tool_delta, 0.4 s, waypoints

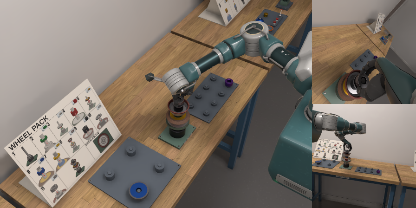R 72 1035 1003, 0 100 0, 33 0 94, 33, tips 14 22 124, 24 70 125, 6 71 125, -10 43 56, -22 42 51. Base. Camera 1244, -1 73 69, 100 2 0

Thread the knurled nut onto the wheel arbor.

R499500501499499601485t502516496i499492498m500491498r500500500l500500500 B500500500
